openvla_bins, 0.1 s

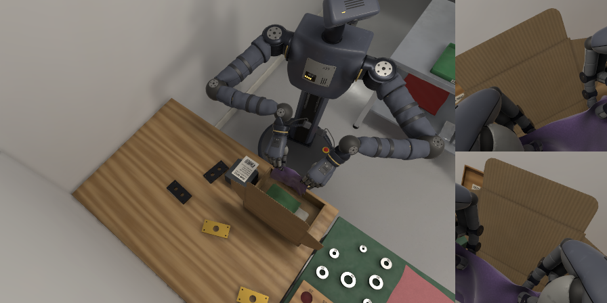R 220 63 1227, 25 73 64, -52 66 -55, 0, tips 17 38 123, 17 53 124, 7 45 64, -10 43 57, -22 42 51. L 299 112 1195, -29 43 86, 63 -58 51, 0, tips 15 -39 123, 17 -54 124, 7 -45 63, -10 -43 56, -22 -42 51. Base. Camera 1386, -5 -44 -89

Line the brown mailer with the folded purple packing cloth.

129 128 128 128 128 128 0 128 128 128 128 128 128 128 128 128 128 128 128 128 128 128 129 127 128 128 128 128 0 128 128 128 128 128 128 128 128 128 128 128 128 128 128 128 128 128 128
